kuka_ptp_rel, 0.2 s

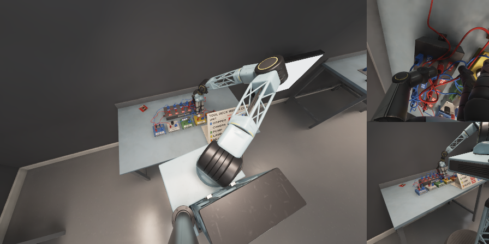R joints 63 73 50 103 100 -30 28, 716 -248 952, 28 14 -95, -96 -2 -29, 56, tips 0 10 161, 30 126 155, 0 90 178, -30 127 155. Torso joints 752. Camera 4 176 1889, 49 -21 -85, -40 -92 0

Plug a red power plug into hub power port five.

PTP_REL {A1 0.00, A2 -0.04, A3 -0.12, A4 0.15, A5 -0.18, A6 0.14, A7 0.21}
GRIP(56.6)
